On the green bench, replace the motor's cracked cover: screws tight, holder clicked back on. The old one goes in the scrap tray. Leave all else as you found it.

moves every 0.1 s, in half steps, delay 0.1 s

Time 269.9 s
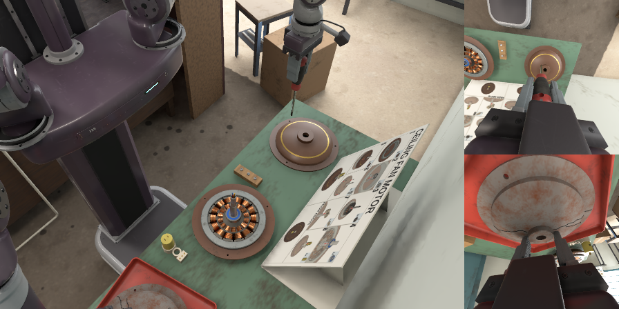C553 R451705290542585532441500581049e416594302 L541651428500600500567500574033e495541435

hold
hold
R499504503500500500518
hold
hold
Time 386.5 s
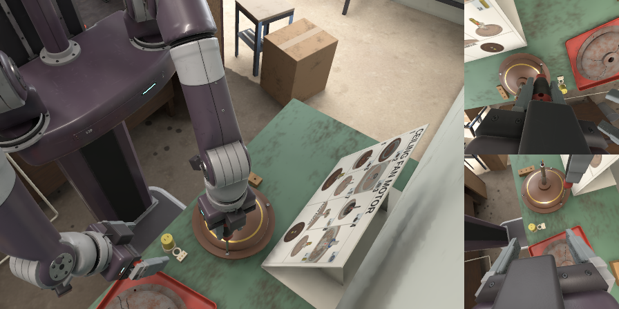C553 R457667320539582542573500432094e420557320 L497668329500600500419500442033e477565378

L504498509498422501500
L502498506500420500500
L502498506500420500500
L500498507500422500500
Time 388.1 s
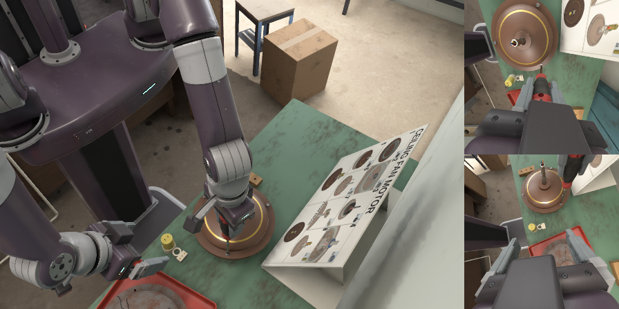C553 R457667320539582542573500432094e420557320 L497669332500600500558500419033e478565379

L500504500500544500500
hold
L499504503500504500500
hold
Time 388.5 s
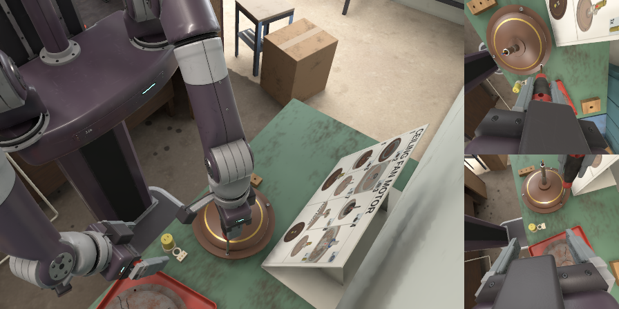C553 R457667320539582542573500432094e420557320 L498669331500600500537500407033e478565379

hold
L497504502499532498500
L497504499499560498500
L499504498500548500500
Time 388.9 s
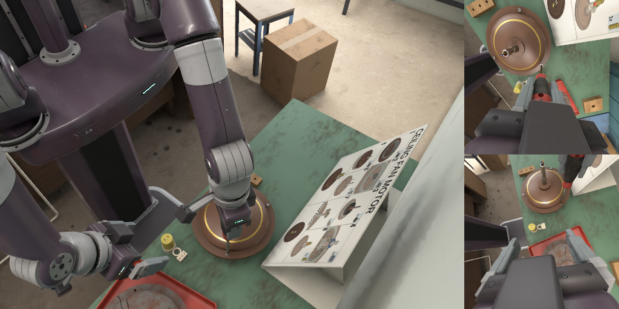C553 R457667320539582542573500432094e420557320 L497669331501600500522500402033e477565378

hold
hold
hold
L501504502498532501500
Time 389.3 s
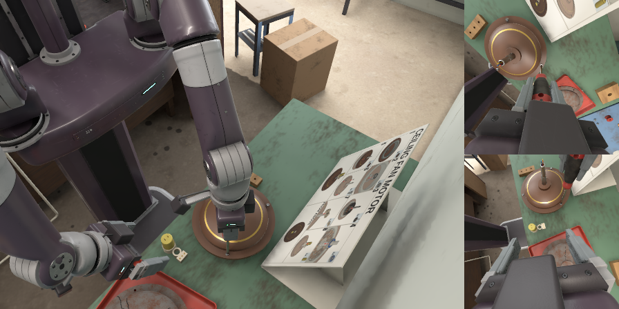C553 R457667320539582542573500432094e420557320 L498669330500600501508501400033e478565378

L500504500498560501500
L501504502498546501500
hold
L498504504499504498500
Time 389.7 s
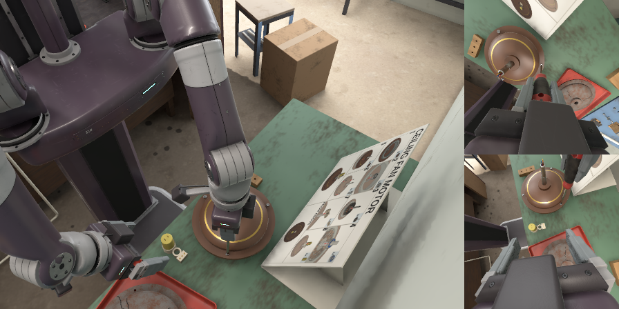C553 R457667320539582542573500432094e420557320 L498669330499600500480500402033e478566378

hold
hold
L498504501500532500500
L497504499500560500500
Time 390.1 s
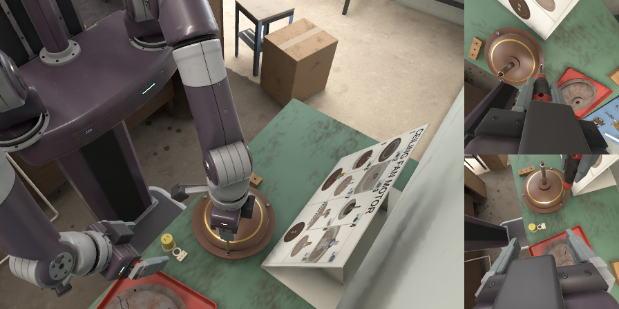C553 R457667320539582542573500432094e420557320 L498669330500600500477500403033e478566378

L499504503498546501500
L501504504498518501500
hold
hold
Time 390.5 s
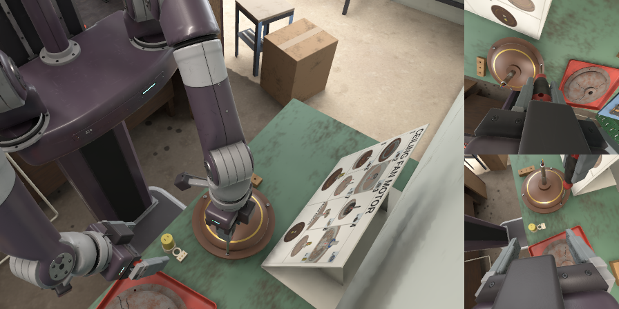C553 R457667320539582542573500432094e420557320 L498669330500600499452499412033e478566378

L498504501500532500500
L497502499500560500500
L498502501500546500500
L499502503500518500500
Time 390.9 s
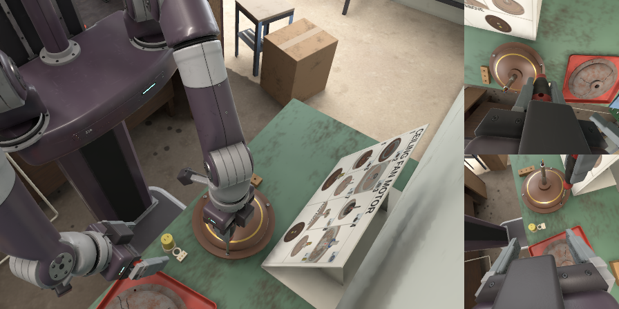C553 R457667320539582542573500432094e420557320 L497669329500600500432500427033e478566378

hold
hold
L495502503499534498500
L495502503499560498500
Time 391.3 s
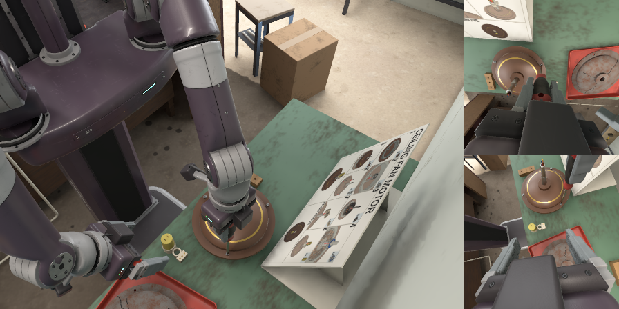C553 R457667320539582542573500432094e420557320 L497669329500600500427500431033e477566378

L497504502500546500500
hold
hold
L501502504
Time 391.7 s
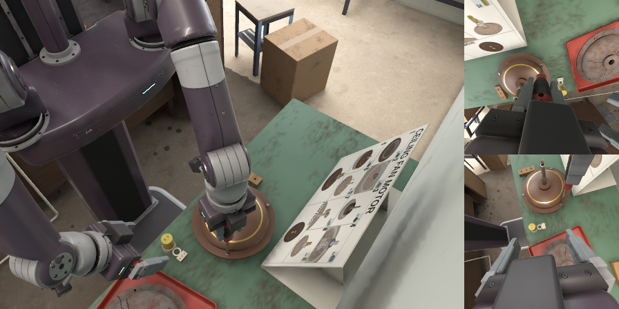C553 R457667320539582542573500432094e420557320 L497669329500600500412500452033e477566378

L501502504500504500500
L498504504500528500500
L497504502500556500500
L497504502500548500500
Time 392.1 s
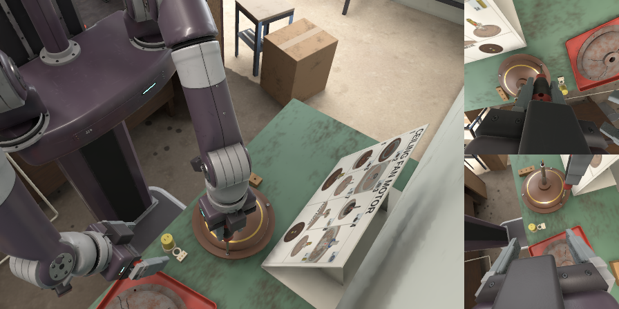C553 R457667320539582542573500432094e420557320 L497669329500600500406500465033e477566378

L499504503500522500500
hold
hold
L498504504500532500500
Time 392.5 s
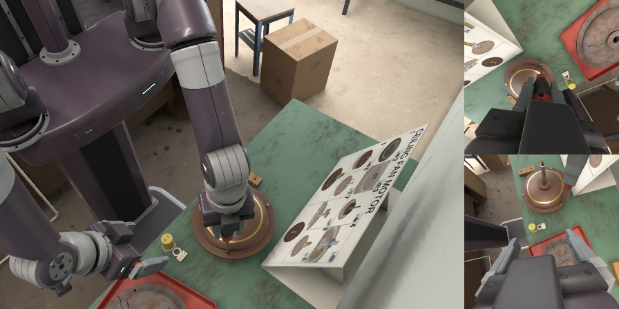C553 R457667320539582542573500432094e420557320 L496669329500600500402500480033e477566377

L498504504500560500500
L496504505499546498500
hold
L501504504500504500500
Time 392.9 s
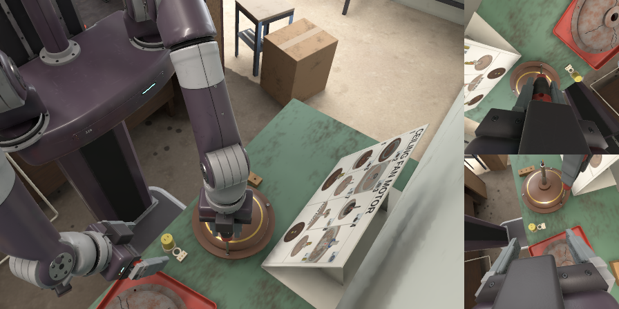C553 R457667320539582542573500432094e420557320 L496669329500600499400500508033e477566378

hold
hold
L497504507499532498500
L496504508499560498500
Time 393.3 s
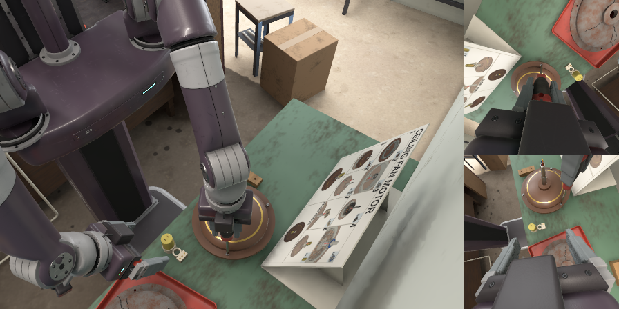C553 R457667320539582542573500432094e420557320 L496669329499600500401500511033e477565378

L497504502502546499500
L498504504502518499500
hold
hold
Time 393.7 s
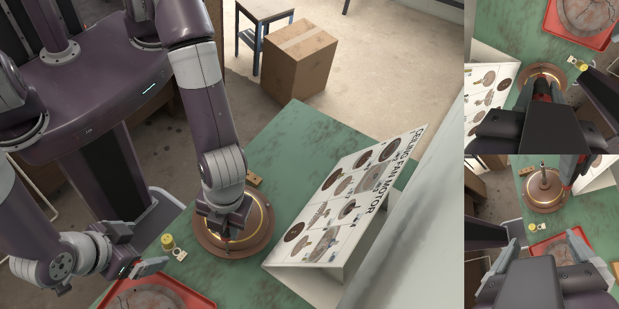C553 R457667320539582542573500432094e420557320 L495669329500600500407500537033e476565378

L499504506500532500500
L499504506500560500500
L499504506500546500500
hold
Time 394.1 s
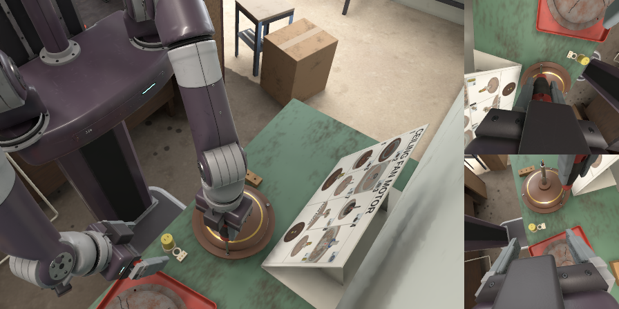C553 R457667320539582542573500432094e420557320 L495669329500600499419500559033e476565378

hold
hold
L501506504
L501508504
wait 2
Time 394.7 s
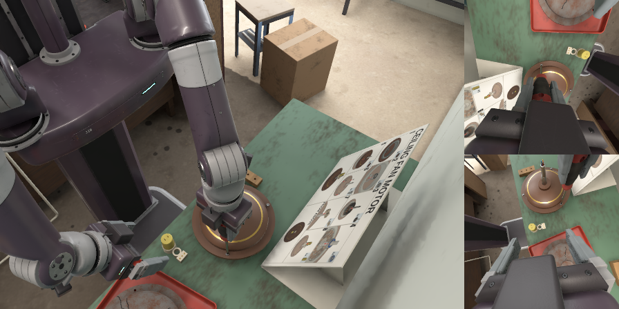C553 R457667320539582542573500432094e420557320 L495669329499600499421500561033e477565378

L499508503502524499500
L496508505501542497500
L497508507499534498500
hold
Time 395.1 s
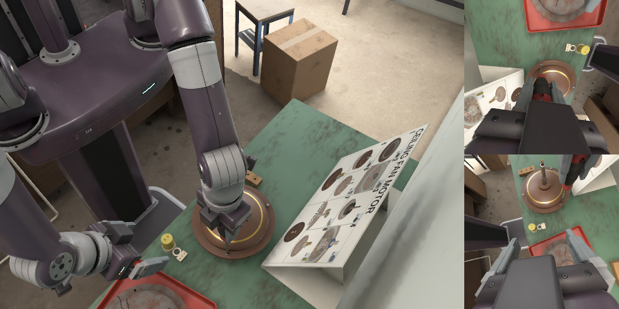C553 R457667320539582542573500432094e420557320 L495669329500600500433500574033e476565378

hold
hold
L502508506500524500500
L500508507500542500500
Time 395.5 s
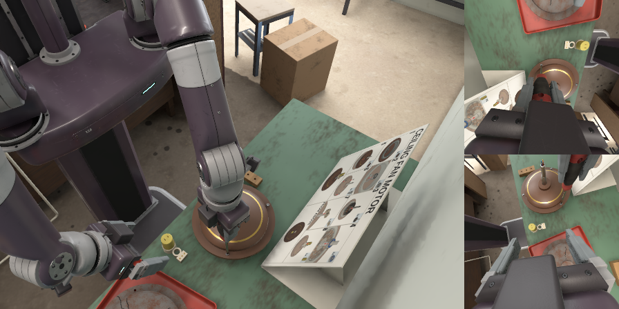C553 R457667320539582542573500432094e420557320 L495669329500600500436500577033e476565378

L498508508499534498500
hold
hold
hold
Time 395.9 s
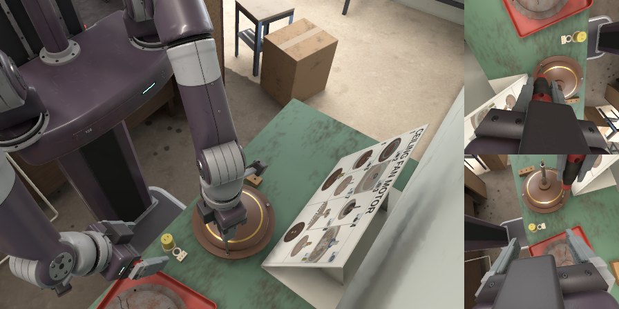C553 R457667320539582542573500432094e420557320 L494669330500600499451501587033e476565378

L499508503502524499500
L501508504502542499500
L502508506500534500500
hold
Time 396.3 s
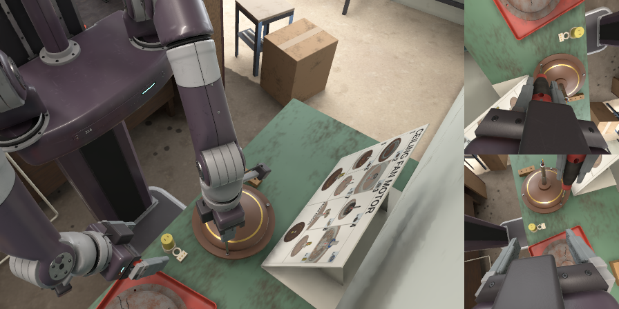C553 R457667320539582542573500432094e420557320 L494669330499600500467500594033e476565378

hold
hold
L501510504
L501512504
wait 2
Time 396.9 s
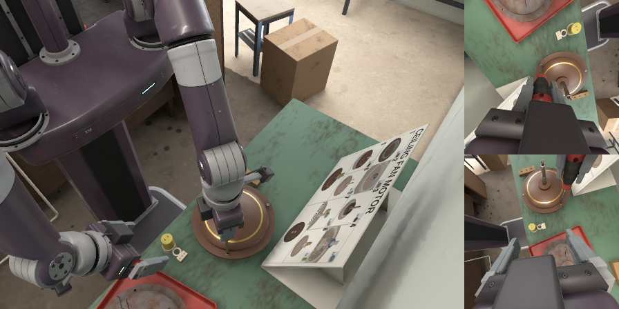C553 R457667320539582542573500432094e420557320 L495669330499600500469500595033e476565378

L500512507499526498500
L500512507499544498500
L499512506501534497500
L498512504
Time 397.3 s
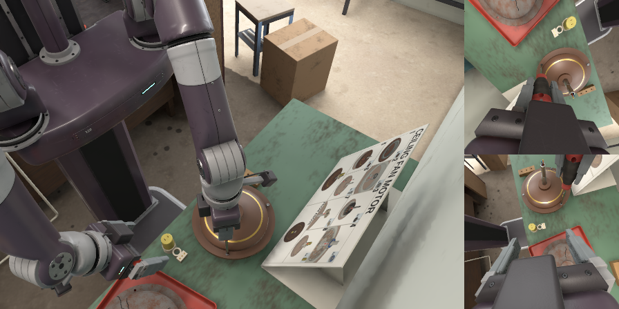C553 R457667320539582542573500432094e420557320 L494669330500600499487500599033e476565378

L501512504500506500500
hold
hold
L502512506500526500500
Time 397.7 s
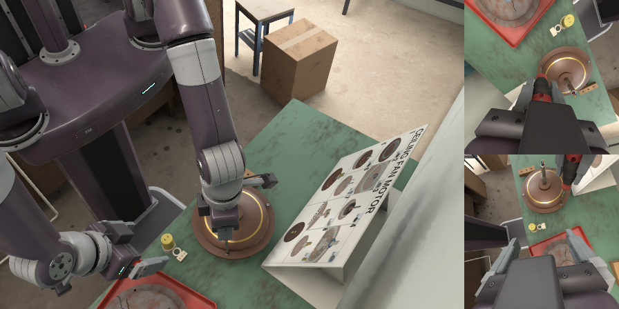C553 R457667320539582542573500432094e420557320 L495669330500600500488500599033e476565378

L500512507500544500500
L498512504502534499500
L499512503502516499500
hold
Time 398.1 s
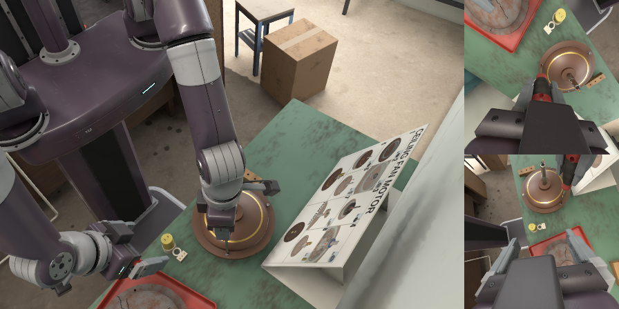C553 R457667320539582542573500432094e420557320 L495669330500600500508500600033e476565378

hold
L498512508499526498500
L498512508499546498500
L500512507500536500500
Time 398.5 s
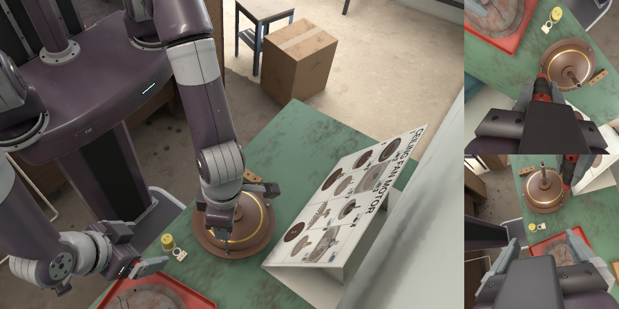C553 R457667320539582542573500432094e420557320 L494669331500600499522501597033e476565378

hold
hold
hold
L500512507500528500500
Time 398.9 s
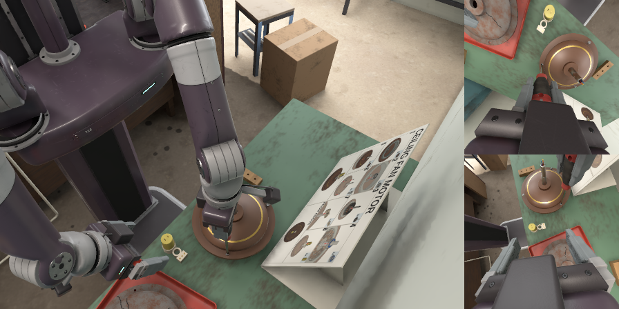C553 R457667320539582542573500432094e420557320 L495669331500600499527501596033e476565378

L501512509500546500500
L499512506502536499500
L499512506502518499500
hold
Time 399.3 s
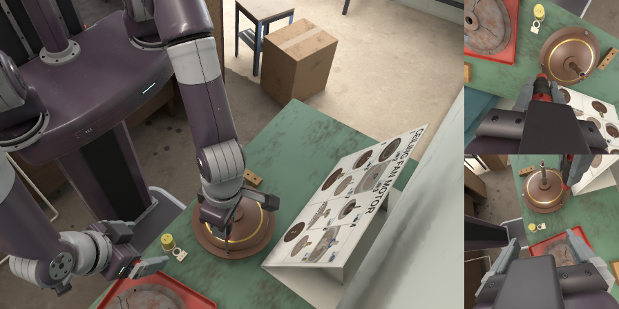C553 R457667320539582542573500432094e420557320 L495669331500600500546500589033e476564378

hold
L500512507500528500500
L501512509500546500500
L501512509500536500500
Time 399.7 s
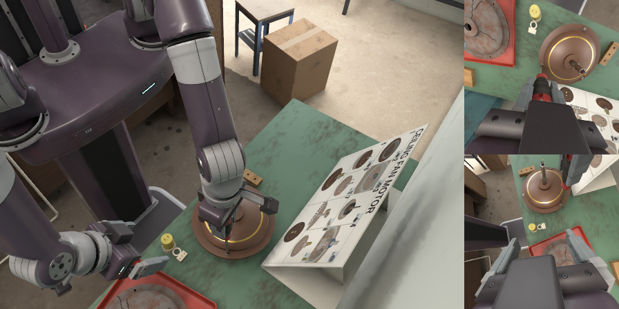C553 R457667320539582542573500432094e420557320 L495669331500600499558501581033e476564379

L499512506502518499500
hold
hold
L500512507500528500500
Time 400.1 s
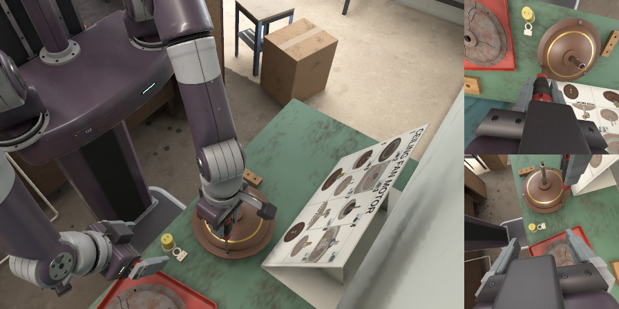C553 R457667320539582542573500432094e420557320 L495669331500600499562500578033e476564379

L501510509500546500500
L501510509500538500500
hold
hold
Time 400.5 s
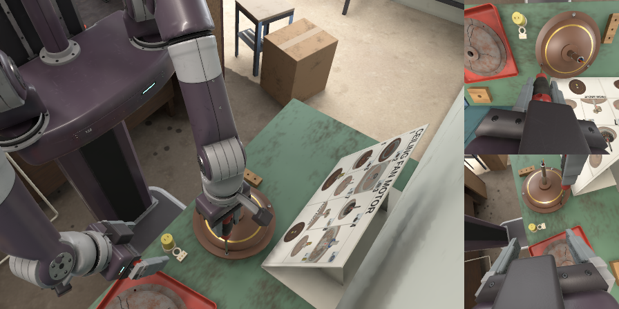C553 R457667320539582542573500432094e420557320 L495670332500600499577501564034e476564379

hold
L501508504503500501500
L501504504503494501500
L497498507502492499500
L499492506502492499500
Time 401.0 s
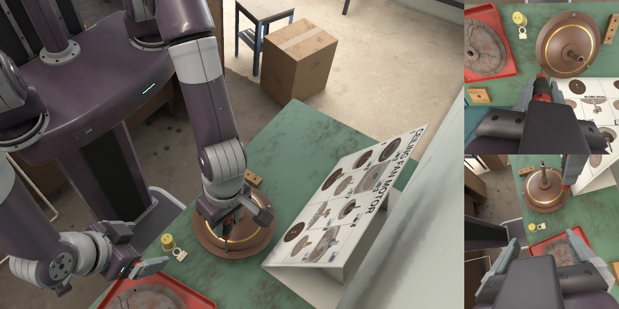C553 R457667320539582542573500432094e420557320 L495670332500600499575501566034e476564379

L499486506
L499484503
L499488503
hold
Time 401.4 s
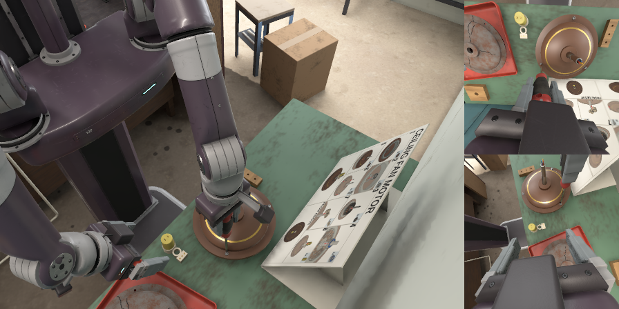C553 R457667320539582542573500432094e420557320 L495667332500600500573500568034e476563380

hold
hold
L500492500500482500500
L500486500500460500500
